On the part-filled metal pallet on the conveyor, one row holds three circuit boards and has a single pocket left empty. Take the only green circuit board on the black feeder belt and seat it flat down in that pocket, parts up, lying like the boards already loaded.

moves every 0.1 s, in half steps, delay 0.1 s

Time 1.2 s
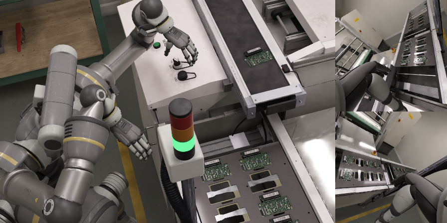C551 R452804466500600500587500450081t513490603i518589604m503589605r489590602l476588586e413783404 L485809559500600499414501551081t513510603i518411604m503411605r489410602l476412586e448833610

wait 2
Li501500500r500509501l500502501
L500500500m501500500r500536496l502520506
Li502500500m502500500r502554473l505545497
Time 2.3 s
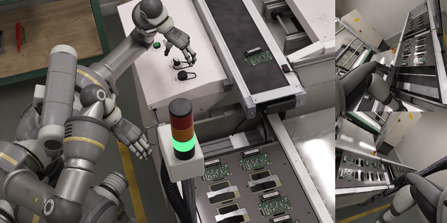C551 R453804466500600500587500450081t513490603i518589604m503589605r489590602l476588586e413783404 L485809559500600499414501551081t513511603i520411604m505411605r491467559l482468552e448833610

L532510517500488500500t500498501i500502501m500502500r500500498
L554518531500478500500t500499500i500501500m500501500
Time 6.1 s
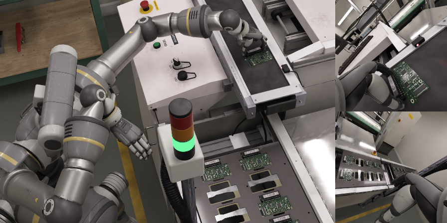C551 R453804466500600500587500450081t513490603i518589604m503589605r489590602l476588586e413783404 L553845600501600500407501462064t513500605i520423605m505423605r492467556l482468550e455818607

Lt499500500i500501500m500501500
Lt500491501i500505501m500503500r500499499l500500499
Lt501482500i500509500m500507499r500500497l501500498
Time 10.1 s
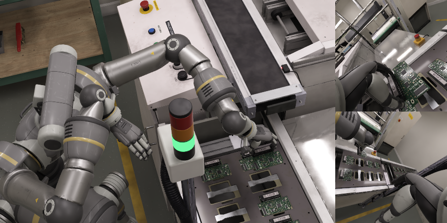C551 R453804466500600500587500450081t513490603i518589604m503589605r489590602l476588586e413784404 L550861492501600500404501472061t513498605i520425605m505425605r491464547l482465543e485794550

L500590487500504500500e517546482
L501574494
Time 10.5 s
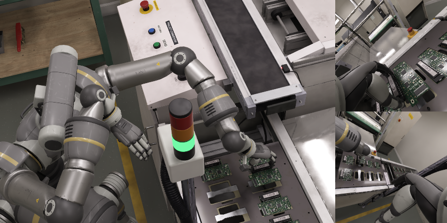C551 R453804466500600500587500450081t513490603i518589604m503589605r489590602l476588586e413784404 L550878490501600500403501474061t513498605i520425605m505425605r491464547l482465543e488803546

L499530502
hold
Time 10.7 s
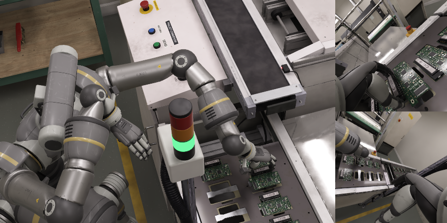C551 R452803466500600500587500450081t513490603i518589604m503589605r489590602l476588586e413784404 L550881491501600499403501475061t513498605i520425605m505425605r491464547l482465543e488804546

L500506500
hold
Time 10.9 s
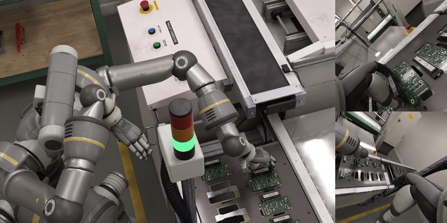C551 R453804466500600500587500450081t513490603i518589604m503589605r489590602l476588586e413784404 L550882491501600499403501475061t513498605i520425605m505425605r491464547l482465543e489805546

hold
L500504500
L500510500500502500500
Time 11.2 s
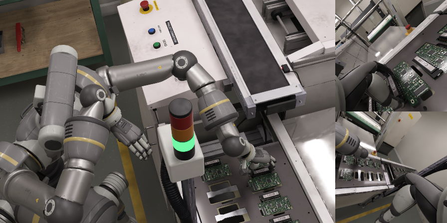C551 R452804466500600500587500450081t513490603i518589604m503589605r489590602l476588586e413784404 L550882491501600499403501475061t513498605i520425605m505425605r491464547l482465543e489805546

L502512501
L501512503
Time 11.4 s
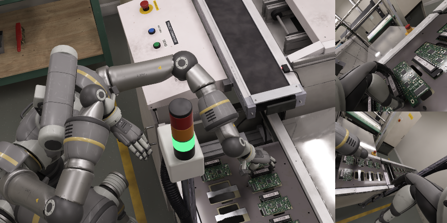C551 R453804466500600500587500450081t513490603i518589604m503589605r489590602l476588586e413784404 L550884491501600499403501475061t513498605i520425605m505425605r491464547l482465543e489805546

L500510500
L499508497
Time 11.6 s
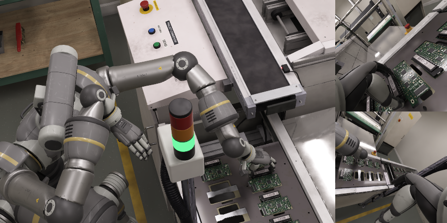C551 R453804466500600500587500450081t513490603i518589604m503589605r489590602l476588586e413784404 L550885491501600499403501475061t513498605i520425605m505425605r491464547l482465543e489806545

L501504498
hold
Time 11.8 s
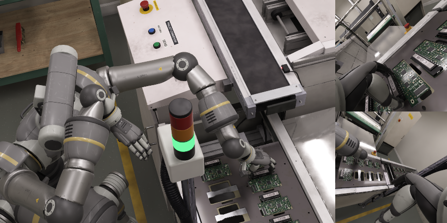C551 R452804466500600500587500450081t513490603i518589604m503589605r489590602l476588586e413784404 L551885491501600499403501475061t513498605i520425605m505425605r491464547l482465543e489806545

hold
Lt501489500i500506500m500505500
Lt500499500i500499500m500500501
Lt500501500m500499500
Li500499500
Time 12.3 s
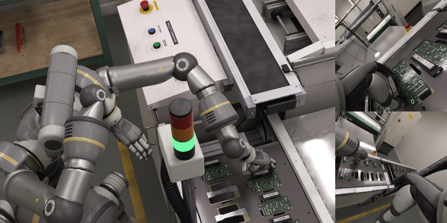C551 R452804466500600500587500450081t513490603i518589604m503589605r489590602l476588586e413784404 L551885491502600499403501475064t513501604i520424605m505424605r491464547l482465543e489806545

Lt500500501i500499500m500498500
Lt500500501m500497500
Lt500504500i500495500m500493500
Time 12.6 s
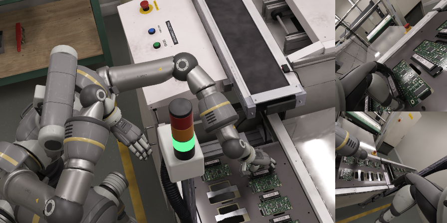C551 R452804466500600500587500450081t513490603i518589604m503589605r489590602l476588586e413784404 L551885491502600499403501475065t513501605i520423605m505424605r491464547l482465543e489806545

Lt500506499i500494500m500490500r500502502l500501501
Lt500506499i500495500m500489500r500502505l500502505
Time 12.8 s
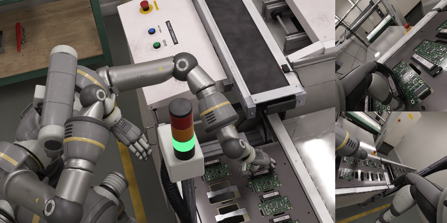C551 R452804466500600500587500450081t513490603i518589604m503589605r489590602l476588586e413784404 L550885491501600499403501476070t513504605i520419605m505423605r491465547l482465543e489806545

Lm500488500r500501504l500501504
L502496501t499500500m501487500
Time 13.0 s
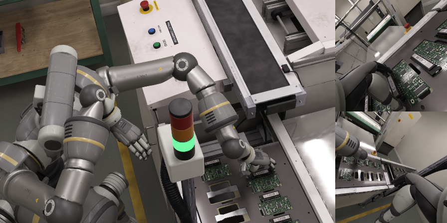C551 R452804466500600500587500450081t513490603i518589604m503589605r489590602l476588586e413784404 L550885490501600499403501475075t513507604i520417605m505423605r491466550l481467546e489806545

L504486502t500497500m501486499r500500502l501500501
L502468501t500498500i500499500m500496499l501500501
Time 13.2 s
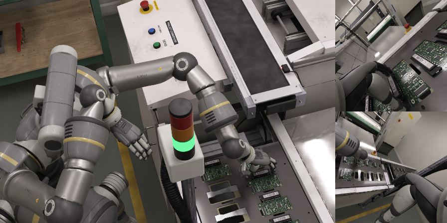C551 R453804466500600500587500450081t513490603i518589604m503589605r489590602l476588586e414784404 L551884491501600499403501475080t512506604i520417605m506411605r491466552l482467547e489806545

L498444499m500504500
L494426499t500501500i500499500r500500502l500500501
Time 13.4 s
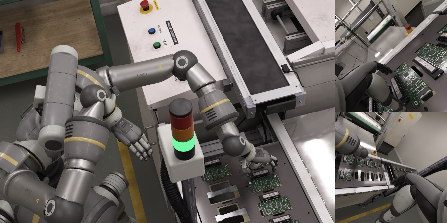C551 R453804466500600500587500450081t513490603i518589604m503589605r489590602l476588586e413784404 L550878491502600499403501475079t513505604i520416605m505412605r491466553l482467548e488803547

L486420501i500499500l500500501
L479420505t500502500i500498500m500500501l500500501
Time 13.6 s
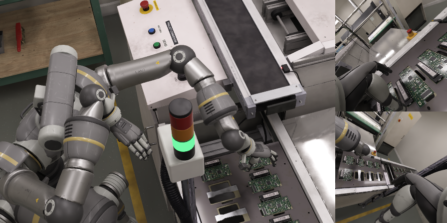C551 R453804466500600500587500450081t513490603i518589604m503589605r489590602l476588586e413784404 L549870491502600499403501476079t513506604i520415605m506415605r491466554l482467548e487798549

L478428504m500499500r500500502l500500501
L479444505i500499500l500500501
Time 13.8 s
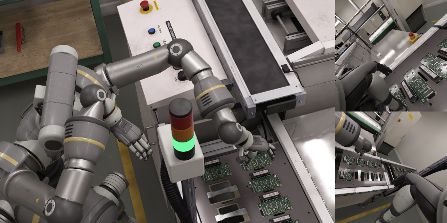C551 R452804466500600500587500450081t513490603i518589604m503589605r489590602l476588586e413784404 L547861491502600499403501475081t512507604i520413605m506414605r491466555l482467549e485794552

L482464504t500501500m500499500
L487480502
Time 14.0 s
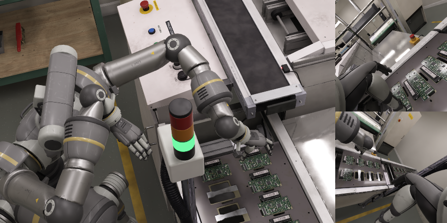C551 R452804466500600500587500450081t513490603i518589604m503589605r489590602l476588586e413784404 L544857492501600499403501475081t512508604i520413605m506414605r491466556l482467549e484792553

Ll501500501
hold
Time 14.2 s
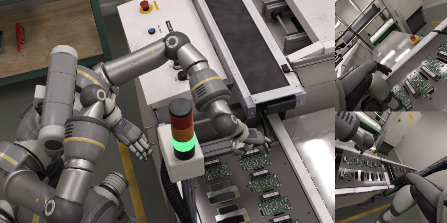C551 R453804466500600500587500450081t513490603i518589604m503589605r489590602l476588586e413784404 L544856492501600499403501476081t512508604i520413605m506413605r491466556l482467550e483791554

hold
hold
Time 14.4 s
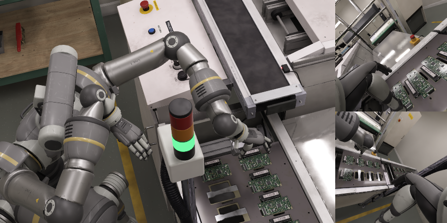C551 R453804466500600500587500450081t513490603i518589604m503589605r489590602l476588586e413784404 L544856492501600499403501476081t512508604i520413605m506413605r491466556l483467550e483791554

L500500500
hold
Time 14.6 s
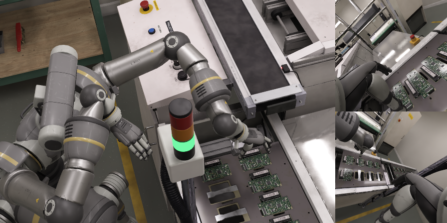C551 R453804466500600500587500450081t513490603i518589604m503589605r489590602l476588586e413784404 L544856492501600499403501476081t512508604i520413605m506413605r491466556l483467550e483791554

hold
hold
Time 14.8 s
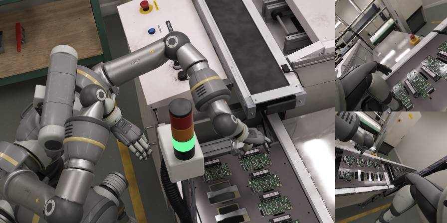C551 R453804466500600500587500450081t513490603i518589604m503589605r489590602l476588586e413784404 L544856492501600499403501476081t512508604i520413605m506413605r491466556l483467550e483791554

hold
hold
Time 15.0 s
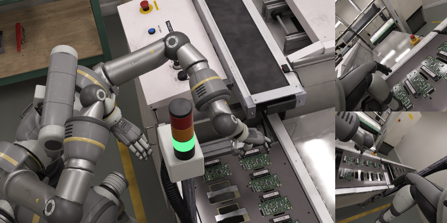C551 R453804466500600500587500450081t513490603i518589604m503589605r489590602l476588586e413784404 L544856492501600499403501476081t512508604i520413605m506413605r491466556l483467550e483791554

done
